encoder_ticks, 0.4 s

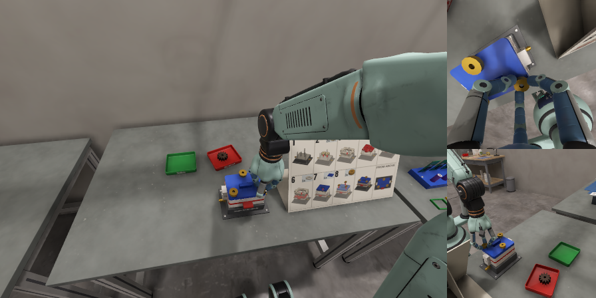R joints 3 -2 123 1 49 152, 338 -17 125, -1 0 -100, -90 -43 0, 22, tips 0 -18 146, 15 11 146, -19 6 146. Torso joints 187. Base. Camera 57 188 619, 69 -19 -70, -27 -96 0
2080,2023,3447,2056,2605,3772,22,0,-18,146,15,11,146,-19,6,146,187,0,0,2048

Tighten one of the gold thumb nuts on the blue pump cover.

2079,2009,3436,2053,2629,3494,35,0,-26,147,21,14,146,-23,12,146,187,0,0,2048
